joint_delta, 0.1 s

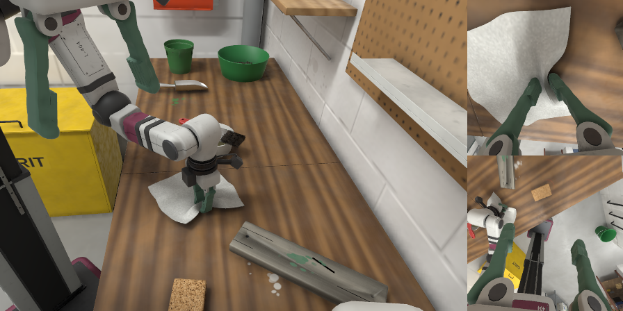R joints 107 2 15 -157 115 -154, 525 41 440, 0 0 -100, 0 -100 0, 100. L joints 17 9 84 10 -100 74, 428 297 16, 1 0 -100, 94 -34 1, 15. Torso joints 933. Camera 788 -106 594, -45 65 -62, 80 60 5

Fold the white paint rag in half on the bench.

R509500481500490496500 L496500500500504499492
